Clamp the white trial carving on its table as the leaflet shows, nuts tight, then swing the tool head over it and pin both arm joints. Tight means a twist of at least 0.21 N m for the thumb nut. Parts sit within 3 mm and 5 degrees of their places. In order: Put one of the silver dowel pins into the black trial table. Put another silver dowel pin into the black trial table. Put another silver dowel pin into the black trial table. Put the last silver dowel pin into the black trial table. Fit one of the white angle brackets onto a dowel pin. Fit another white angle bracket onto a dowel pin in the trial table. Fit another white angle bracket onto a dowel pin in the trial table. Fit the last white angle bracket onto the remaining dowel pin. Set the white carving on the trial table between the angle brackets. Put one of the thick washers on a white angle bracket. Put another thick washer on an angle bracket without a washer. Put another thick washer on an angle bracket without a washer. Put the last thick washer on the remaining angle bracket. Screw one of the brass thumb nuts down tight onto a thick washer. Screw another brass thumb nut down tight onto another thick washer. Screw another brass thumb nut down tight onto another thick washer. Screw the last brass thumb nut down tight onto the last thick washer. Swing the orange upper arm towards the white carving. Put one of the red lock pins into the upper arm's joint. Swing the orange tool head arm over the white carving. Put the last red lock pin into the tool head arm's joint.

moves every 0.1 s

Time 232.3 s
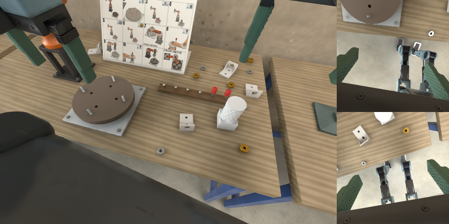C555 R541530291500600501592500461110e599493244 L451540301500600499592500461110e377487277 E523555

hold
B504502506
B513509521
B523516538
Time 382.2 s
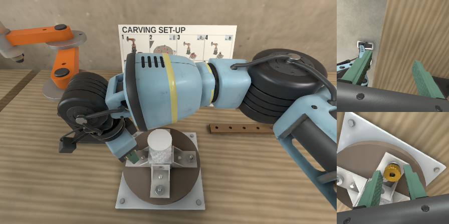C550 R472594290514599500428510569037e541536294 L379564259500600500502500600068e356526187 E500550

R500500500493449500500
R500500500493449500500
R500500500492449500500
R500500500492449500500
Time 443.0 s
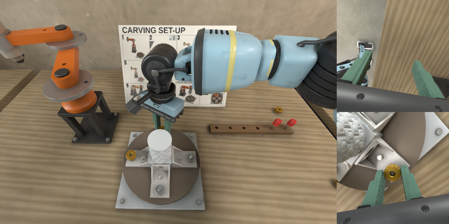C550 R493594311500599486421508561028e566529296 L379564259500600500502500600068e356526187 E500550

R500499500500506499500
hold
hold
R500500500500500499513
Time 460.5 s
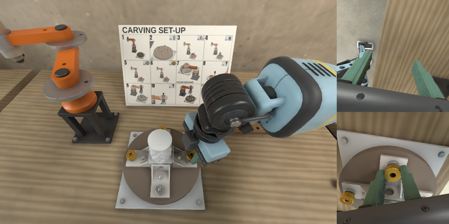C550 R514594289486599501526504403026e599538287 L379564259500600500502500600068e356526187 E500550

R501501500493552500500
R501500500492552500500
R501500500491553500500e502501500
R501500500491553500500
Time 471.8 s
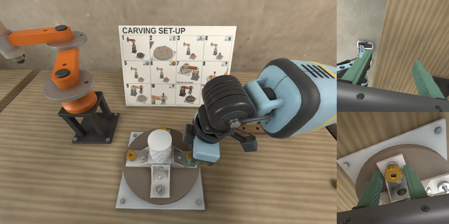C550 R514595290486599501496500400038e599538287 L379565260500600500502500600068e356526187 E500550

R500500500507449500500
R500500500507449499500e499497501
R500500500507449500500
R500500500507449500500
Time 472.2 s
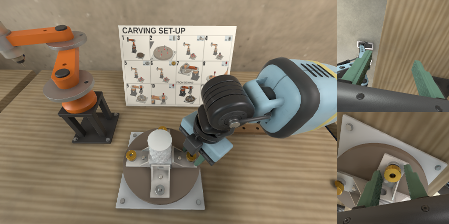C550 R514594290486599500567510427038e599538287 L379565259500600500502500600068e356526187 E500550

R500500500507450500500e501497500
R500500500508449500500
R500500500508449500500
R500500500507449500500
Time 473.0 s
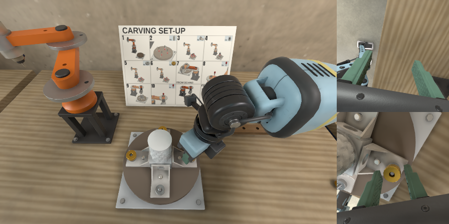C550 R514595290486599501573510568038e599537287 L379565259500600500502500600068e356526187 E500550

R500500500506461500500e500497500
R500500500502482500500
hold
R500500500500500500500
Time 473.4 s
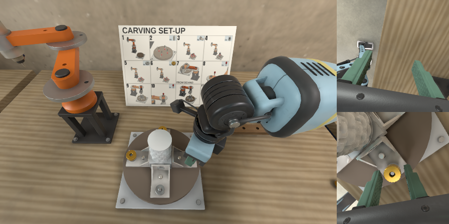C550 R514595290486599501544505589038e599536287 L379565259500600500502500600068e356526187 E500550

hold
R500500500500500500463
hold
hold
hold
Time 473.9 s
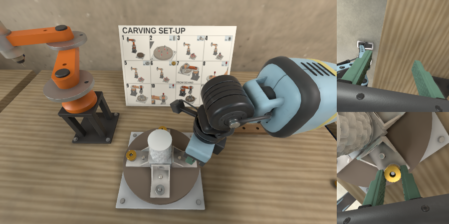C550 R514595290486599501544505590026e599536288 L379565259500600500502500600068e356526187 E500550

R501500500499512500500
R501500500496533500500
R501500500493547500500
R500500500492550501500e500500500
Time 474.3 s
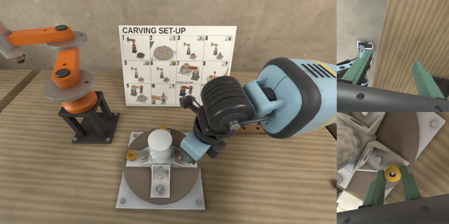C550 R514595290487599502577509563026e599537288 L379565259500600500502500600068e356526187 E500550

R500500500492551501500
R501500501492552501500
R501500501492552501500
R501500501492552501500e501500499
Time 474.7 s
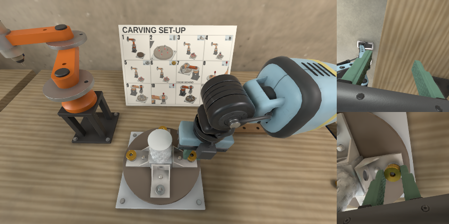C550 R514594289487599501599513490027e599537288 L379564259500600500502500600068e356526187 E500550

R501500501493551501500
R501500500493551500500
R501500500493552500500
R501500500493552500500e502500499
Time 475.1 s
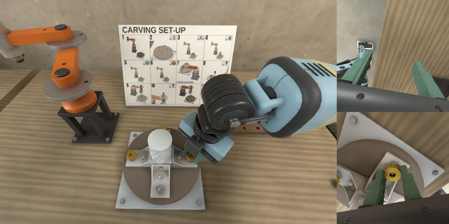C550 R514594289486599501563509423026e599538287 L379564259500600500502500600068e356526187 E500550

R501501500493552500500
R501501500492551500500
R501501500492551500500e501501500
R501500500492551500500
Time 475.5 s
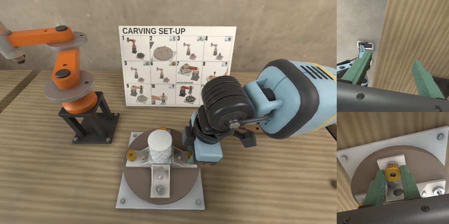C550 R514595290486599501490500400026e599539287 L379565259500600500502500600068e356526187 E500550

R501500500492551500500
R501500500492551500500e500500500
R501500500492551500500
R501499500492551500500
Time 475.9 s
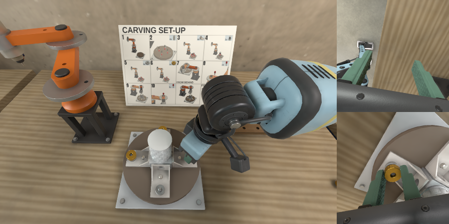C550 R514594290486599501424490436026e599539287 L379564259500600500502500600068e356526187 E500550

R501500500492552500500
R501500500492552501500e501500499
R501500500493551501500
R501500500493551500500
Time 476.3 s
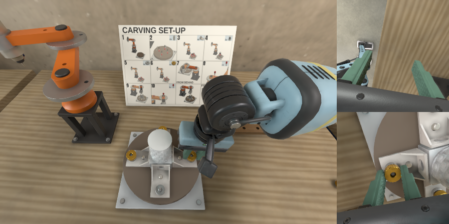C550 R514594290486599501401486510027e599539287 L379564259500600500502500600068e356526187 E500550

R501500500492551500500
R501500500492551501500e501502499
R501500500493551500500
R501500500493551500500
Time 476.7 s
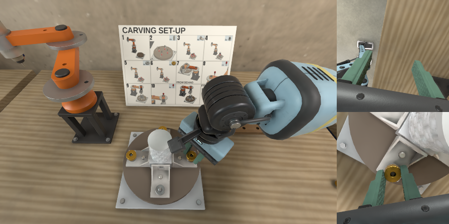C550 R514594290486599501437490577026e599541287 L379564259500600500502500600068e356526187 E500550

R501500500494540500500e500500500
R501500500497519500500
hold
hold
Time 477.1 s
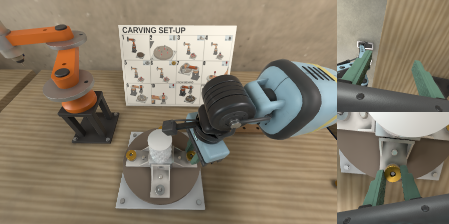C550 R514594290486599501469494595026e599541287 L379564259500600500502500600068e356526187 E500550

R501500500500499500512
hold
hold
hold
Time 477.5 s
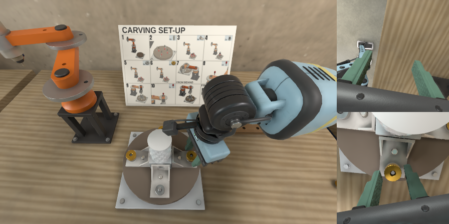C550 R514594290486599501469495595038e599541287 L379564259500600500502500600068e356526187 E500550

R499500500501497500500
R500500500503479500500
R500500500506459499500
R500500500507450499500
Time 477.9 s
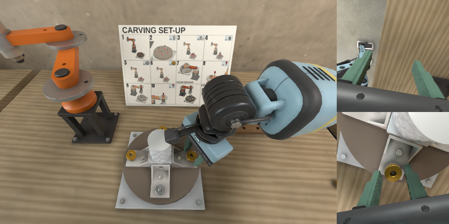C550 R514594290486599501441491580038e599541287 L379564259500600500502500600068e356526187 E500550

R500500500507449500500e500496500
R500500500507449500500
R500500500507449500500
R500500500507449500500e500498500
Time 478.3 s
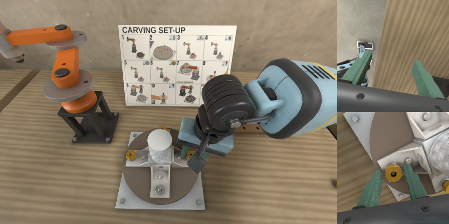C550 R514594290486599501402486514038e599540287 L379564259500600500502500600068e356526187 E500550

R500500500507449500500
R500500500508449500500
R500500500508449500500e499497500
R500500500507449500500
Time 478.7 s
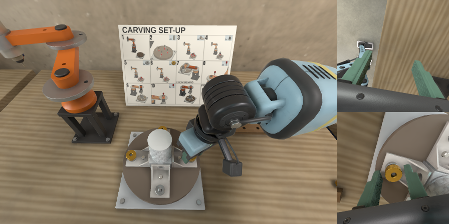C550 R514594289486599501421490440038e599539287 L379564259500600500502500600068e356526187 E500550

R500500500507449500500
R500500500507449500500e500498500
R500500500507450500500
R500500500507450500500
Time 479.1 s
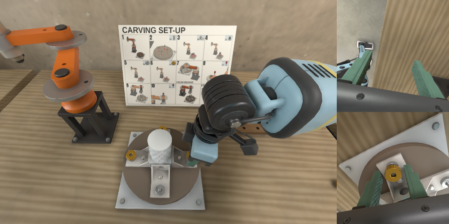C550 R514594290486599501486499401038e599538287 L379564259500600500502500600068e356526187 E500550

R500500500507449500500e500497500
R500500500507449500500
R500500500507449500500
R500500500507449500500
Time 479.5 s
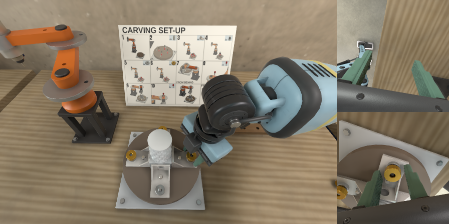C550 R514594289486599501559509420038e599538287 L379564259500600500502500600068e356526187 E500550

R500500500507449500500e500497500
R500500500507449500500
R500500500508449500500
R500500500508449500500
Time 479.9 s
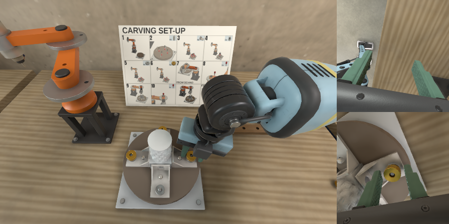C550 R514595290486599501598514486038e599538287 L379565259500600500502500600068e356526187 E500550

R500500500507453500500e500496500
R500500500504471500500
R500500500501490499500
hold
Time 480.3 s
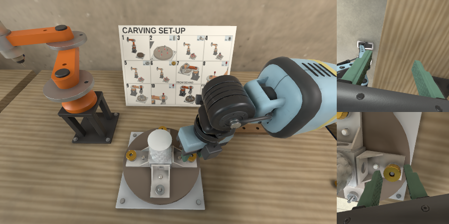C550 R514595290486599501594513531038e599536287 L379565259500600500502500600068e356526187 E500550

R500500500500500500500
R500500500500500500463
hold
hold
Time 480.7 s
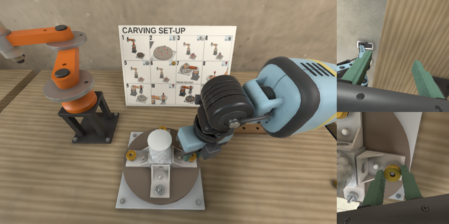C550 R514595290486599501594513532027e599536288 L379565259500600500502500600068e356526187 E500550

hold
R501500500500504500500
R501500500497522500500
R501500500494542500500
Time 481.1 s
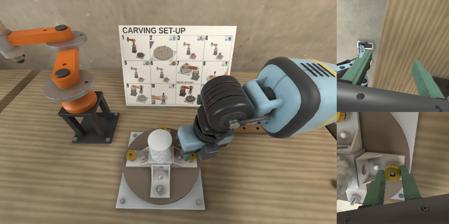C550 R514595289487599501598513518026e599537288 L379565259500600500502500600068e356526187 E500550

R501500500493551501500
R501500500492552501500e502500499
R501500500492553501500
R501500500493553500500
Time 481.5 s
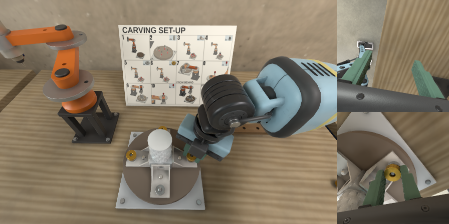C550 R514594289486599501581512443026e599537287 L379564259500600500502500600068e356526187 E500550

R501500500493552500500
R501500500492552500500e500500500
R501500500492553500500
R501501500493553500500
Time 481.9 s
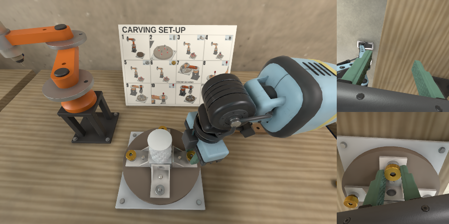C550 R514594289486599501516503401026e599537287 L379564259500600500502500600068e356526187 E500550

R501501500493552500500e502501499
R501500500492552500500
R501500500491552500500
R501500500491552500500e501501500
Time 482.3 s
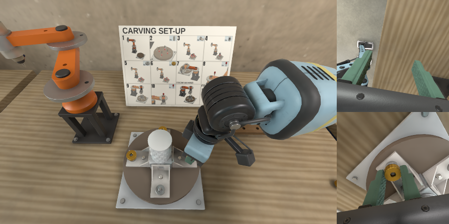C550 R514595290486599502442493419026e599539287 L379565260500600500502500600068e356526187 E500550

R501500500492552500500
R501500500492552500500
R501500500492552501500e501501499
R501500500492552501500
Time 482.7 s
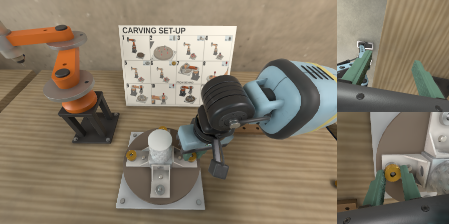C550 R514594290486599501402486486026e599539287 L379565259500600500502500600068e356526187 E500550

R501500500493552500500
R501500500493549500500
R501500500495531500500
R501501500498512500500
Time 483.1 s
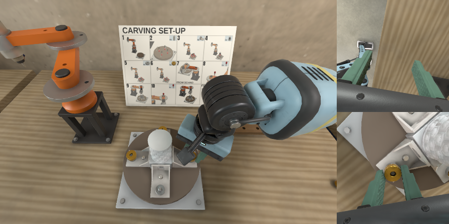C550 R514594290486599501414487549028e599541287 L379565259500600500502500600068e356526187 E500550

hold
hold
R501501500500500500513
hold
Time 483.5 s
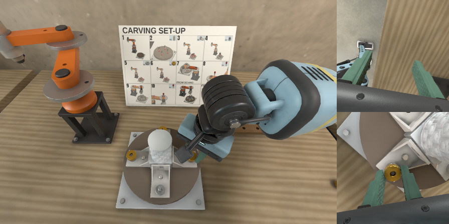C550 R514594290486599501415487551028e599541287 L379565259500600500502500600068e356526187 E500550

hold
hold
R501498500500499500500e500495500
R508491499501494500500
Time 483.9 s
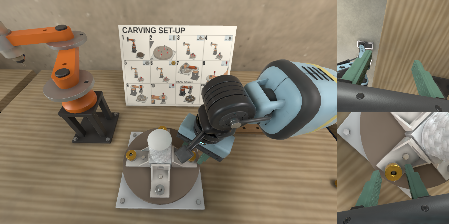C550 R514594290486599501415488551041e599540287 L379564259500600500502500600068e356526187 E500550

R518485497502487500500
R535488495503476499500
R550496494504466498500
R556501493504462498500
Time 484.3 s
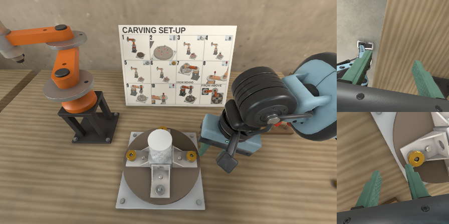C550 R529590288487599501402487518041e613537279 L379564259500600500502500600068e356526187 E500550

R556503492504461497500e545498458
R555504492504461497500e541498454
R554504492504461498500e537500450
R554505493503462498500e533501448
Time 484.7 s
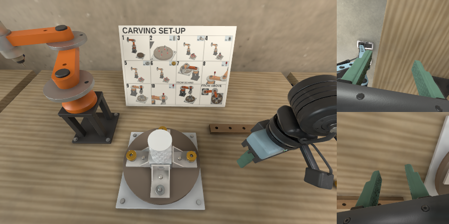C550 R553591284490600501409492460041e631537258 L379564259500600500502500600068e356526187 E500550

R553505493503463497500e526501449
R551504493503464497500
R551504493502464498500
R551504493502465498500
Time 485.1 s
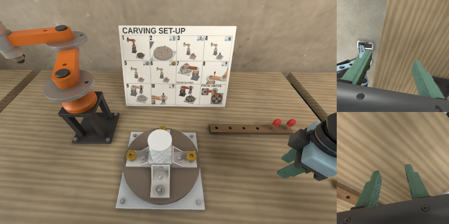C550 R576594281493600500443497418041e642538235 L379565259500600500502500600068e356526187 E500550

R550504493502465498500
R550505494501464497500
R550505494501464497500
R551506493501464498500
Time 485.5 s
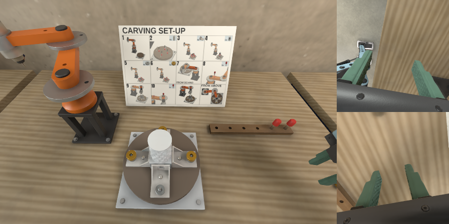C550 R599596278497600500493500400041e645537215 L379565259500600500502500600068e356526187 E500550

R552508493501464498500e500500467
R549511494501466498500e498502473
R539516495500472498500e499501481
R527517496500480498500
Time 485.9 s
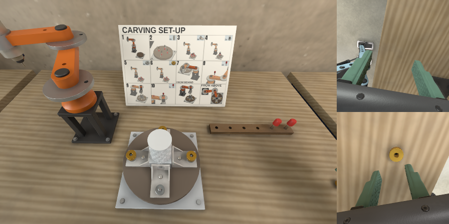C550 R619600276499600500541500409041e644537203 L379564259500600500502500600068e356526187 E500550

R514510498500490499500
hold
hold
hold
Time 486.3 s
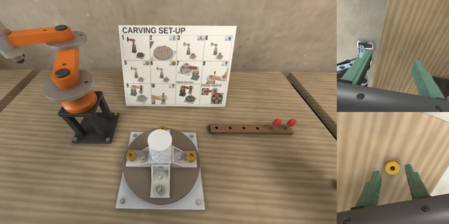C550 R623603275500600500549500413041e644537202 L379564259500600500502500600068e356526187 E500550

hold
R498507500501499499500
R497515500501498499500
R498517500
